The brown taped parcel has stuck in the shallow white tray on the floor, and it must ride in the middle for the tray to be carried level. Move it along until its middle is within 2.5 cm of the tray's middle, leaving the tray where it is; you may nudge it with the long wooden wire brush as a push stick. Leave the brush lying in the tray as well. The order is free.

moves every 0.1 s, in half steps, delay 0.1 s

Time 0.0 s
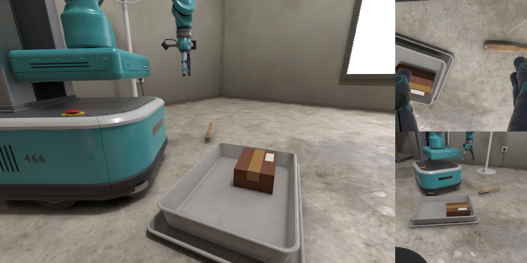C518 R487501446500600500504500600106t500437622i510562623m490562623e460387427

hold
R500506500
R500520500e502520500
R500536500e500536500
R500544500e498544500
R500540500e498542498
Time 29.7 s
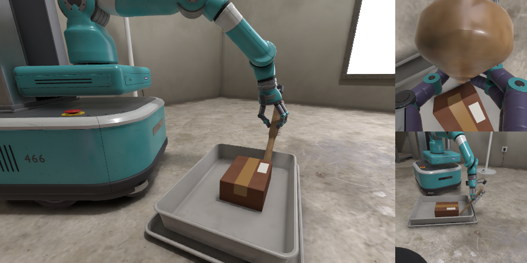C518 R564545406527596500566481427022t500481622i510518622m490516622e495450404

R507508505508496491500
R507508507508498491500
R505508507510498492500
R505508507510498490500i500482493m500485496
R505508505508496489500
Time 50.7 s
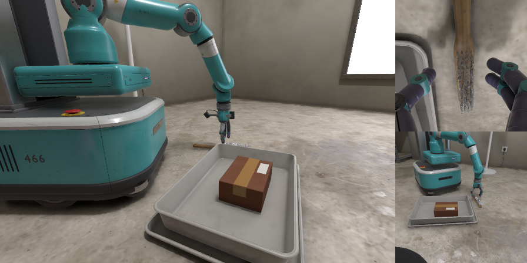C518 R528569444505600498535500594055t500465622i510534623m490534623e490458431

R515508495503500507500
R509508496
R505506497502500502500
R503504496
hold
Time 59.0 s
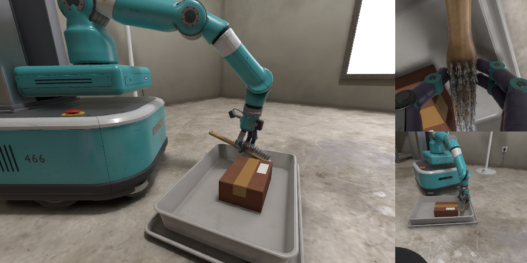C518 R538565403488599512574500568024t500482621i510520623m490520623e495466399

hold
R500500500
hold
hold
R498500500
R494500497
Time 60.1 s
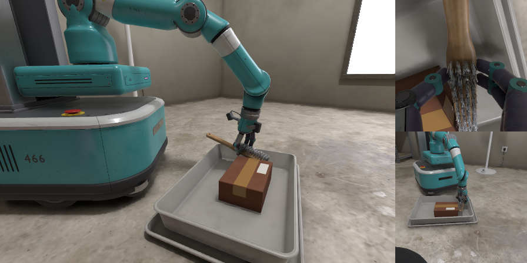C518 R535566401489599512573500568024t500482621i510520623m490521623e495465397

R486500489
R486500489
R486500489
R489500492
R493498495
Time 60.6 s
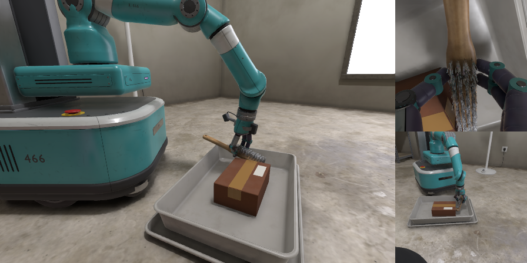C518 R532567399488599512573500568024t500482621i510520623m490521623e495461396

hold
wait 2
R500498500
R502496500
R503492505
R503486507500502500500
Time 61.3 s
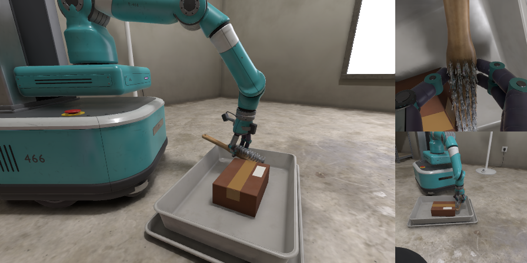C518 R531566398488599512573500568024t500482621i510520623m490521623e495460395

R503482507500502498500
R503480507500502498500
R503478505498502498500
R502476502498502498500
R500474500498502498500
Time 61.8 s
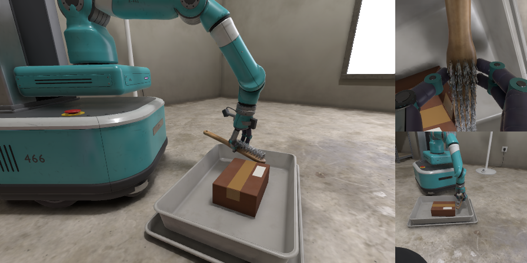C518 R532562400490599512574500567024t500482621i510520623m490520623e495456396

R499474496498502498500
R498474491498502498500
R497476483498502498500
R494478477498504498500
R492480470
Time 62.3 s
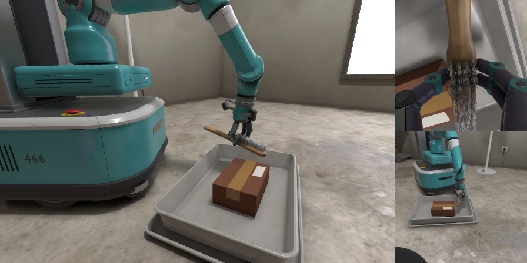C518 R532556398493599511576499566024t500482621i510520623m490520623e495448395

R491482464498502498500
R488486459498502498500
R485488450498502498500t500521491i500482493m500481493
R484492444498502498500
R485494438498504498500
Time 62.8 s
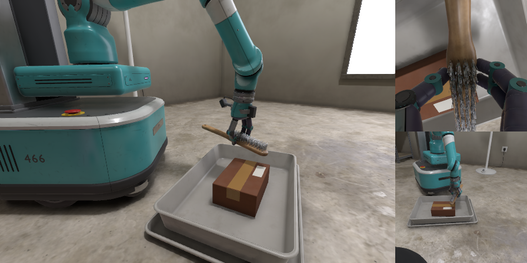C518 R529552388495599510577498564024t500482621i510520623m490520623e493442389

R484496434498504498500
R483498431496502497500
R483500431496502497500
R483500430
R483502428498502498500
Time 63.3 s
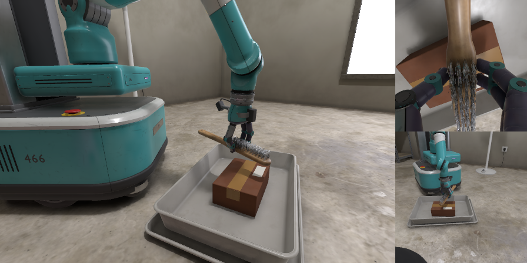C518 R525551371498600508579497562024t500482621i510520622m490520623e490440379

R482504425496504497500
R481504427496504497500
R481508427498502498500
R483512430498502498500
R485512432498502498500
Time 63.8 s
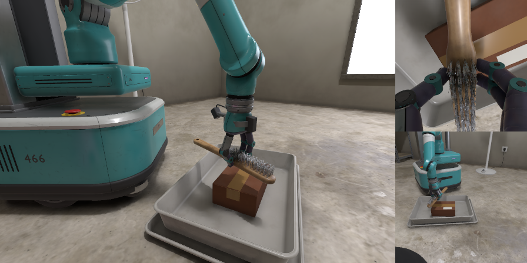C518 R520552352500600507580496560024t500482621i510520622m490520623e486442367

R488512435496502497500
R489512439497502495500
R489514449497504495500
R492516458
R494518466498502498500
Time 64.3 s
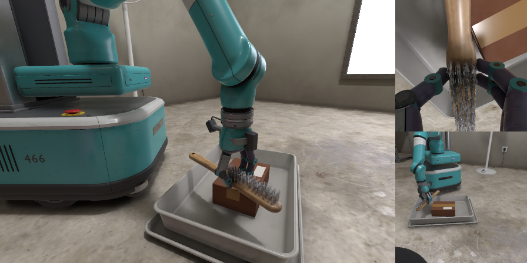C518 R517556337503600506581494558024t500482621i510520622m490520623e481448358

R496518477498502498500
R497516485
R500514492
R499510496498502498500
R500506500
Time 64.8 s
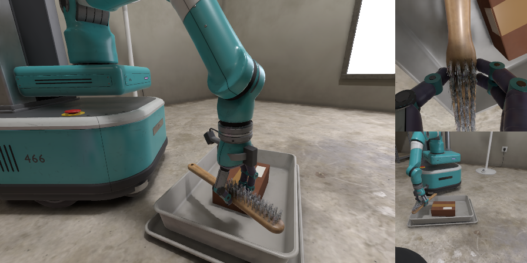C518 R516560331505600505582493557024t500482621i510520622m490520623e479454355

R500502500
hold
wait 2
R500500500
R500502500
R500504500
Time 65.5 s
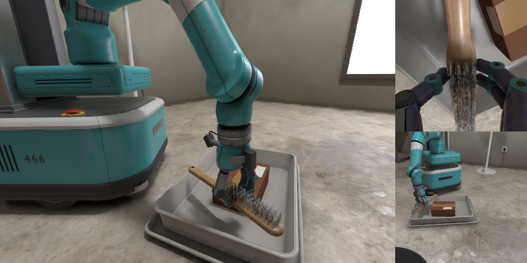C518 R516561331506600504582493556024t500482621i510520622m490520623e479454355

R500506500
R500508502
R500510502500498502500
R502512502
R502512500
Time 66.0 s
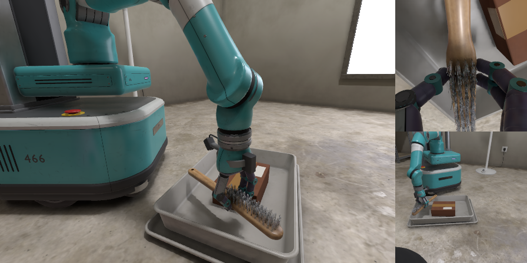C518 R516564331505600504582494557024t500482621i510520622m490520623e479457356

R500512502498500500500
R500510500
R500510500
R500510500500498500500
R500512500
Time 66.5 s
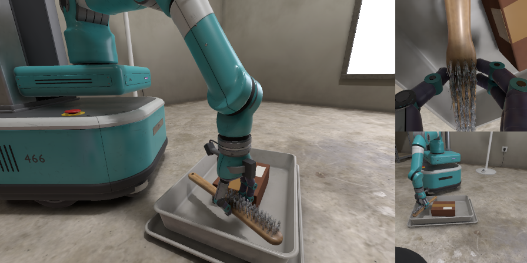C518 R516567331505600503582494557024t500482621i510520622m490520623e479459356

R500512500
R502512500
R502510502500500502500
R502512502
R502512500
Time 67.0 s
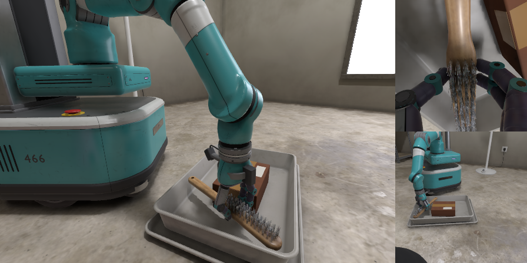C518 R516570331504600503581495558024t500482621i510520622m490520623e479463356

R500512500
R500512500
R500510498
R500510498
R498510500
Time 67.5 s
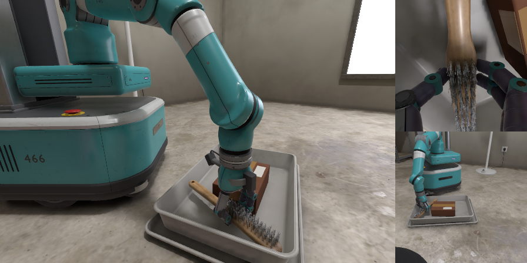C518 R516573331504600503581495558024t500482621i510520622m490520623e479467357

R498510500
R500512500
R500512500
R500512500
R500512500
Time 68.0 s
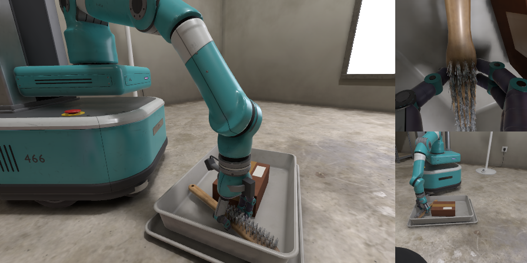C518 R516576331504600503581495558024t500482621i510520622m490520623e478471357

R500512500
R500508500
R502506500
R502504500
hold
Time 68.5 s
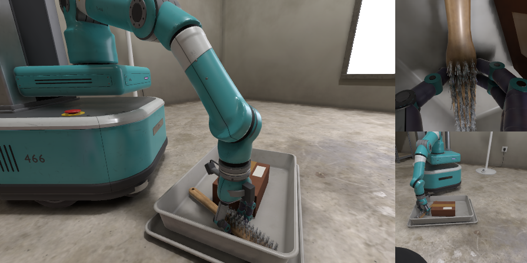C518 R516579331504600503581495558024t500482621i510520622m490520623e478474358

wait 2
R500500500
R498502500
hold
R500502500t500520492i500482493
R500500500
hold
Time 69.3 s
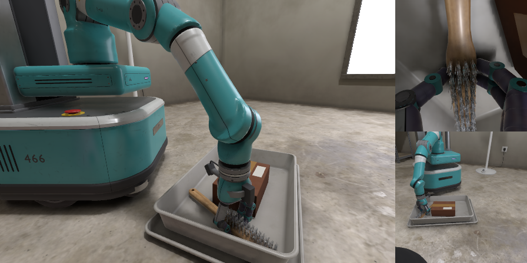C518 R516579331504600503581495558024t500481621i510520622m490520623e478475358

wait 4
Rt500512496i500490497m500489497
Rt500501500i500499500m500499500
Rt500499500i500501500m500501500
Rt500497500i500502500m500502500
Rt500496500i500503500m500503500
Rt500493500i500505500m500505500
Rt500492500
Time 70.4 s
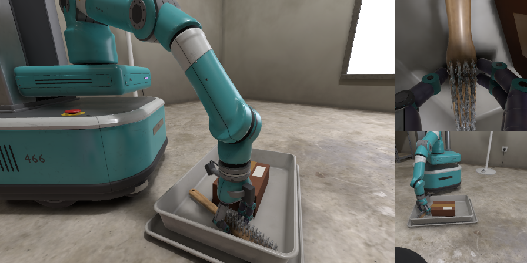C518 R516579331504600503581495558030t500479622i510523623m490523623e478475358

Rt500492501
Rt500493501m500501500
hold
R500500500
R500498500
R500494500
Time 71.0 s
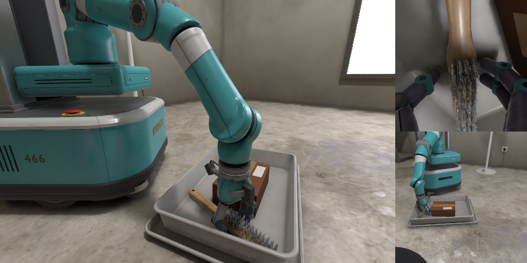C518 R516579331504600503581495558042t500470622i510527623m490527623e478474358

R500486500t500501500
R500478500t500503500
R500474500
R502470498
R502464498
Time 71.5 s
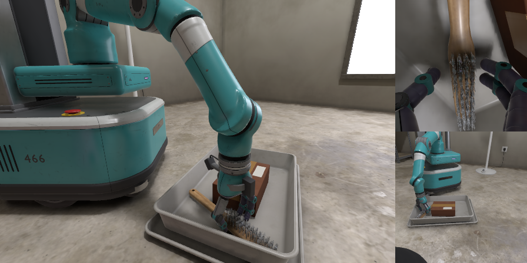C518 R516575331504600503581495558042t500470622i510527623m490527623e479469357

R502458500t500493500i500508500m500508500
R500454502t500484500i500517500m500517500
R499448504t500480500i500524500m500524500
R499442504t500474500i500527500m500527500
R499438504500498500500i500518500m500518500
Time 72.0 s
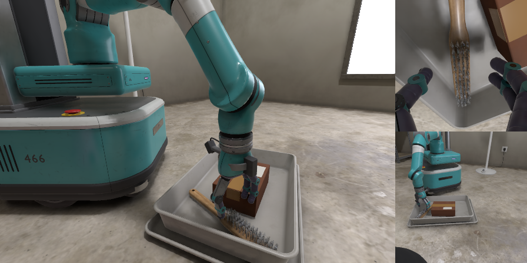C518 R516562332504600503581495558077t500454623i510546624m490546624e480454356

R499436506500494500500m500510500
R498436510500492502500t500494499i500505499m500505499
R500436512500490502500
R499438516500490502500
R499442518500490502500i500501500
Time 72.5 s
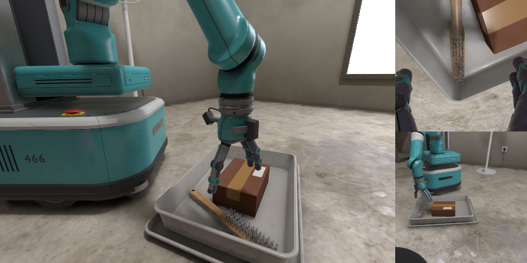C518 R516547333504600502578495562106t500437622i510562623m490562623e479441358

R498448522500490502500
R499452526500488502500
R498454532500488502500
R497456538500490502500
R495458546500490502500
